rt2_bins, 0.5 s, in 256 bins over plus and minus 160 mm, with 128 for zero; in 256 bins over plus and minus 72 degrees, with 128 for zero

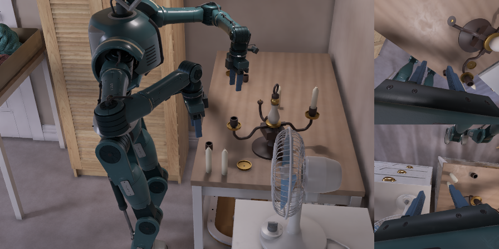R 305 -307 1081, 7 2 -100, -27 96 0, 60. L 438 70 1040, -6 -4 -100, 41 -91 1, 49. Base. Camera 398 -1610 1940, -8 84 -54, 100 7 -3

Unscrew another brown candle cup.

0 128 127 128 128 128 128 115 128 126 128 128 128 125 143 128 128 128
